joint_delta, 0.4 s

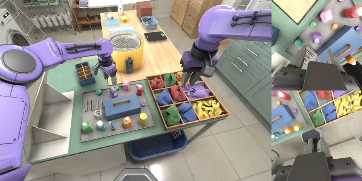R joints 163 30 28 111 -12 -84 60, 443 -201 351, 0 0 -100, 0 -100 0, 22. L joints 114 11 37 64 -21 -76 9, 621 150 172, -1 0 -100, -67 -74 1, 62. Torso joints 794. Base. Head 0 52. Camera 126 0 703, 62 0 -79, 0 -100 0

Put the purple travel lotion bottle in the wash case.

R500501500501499501500500 L447491498483462549488500 E500500
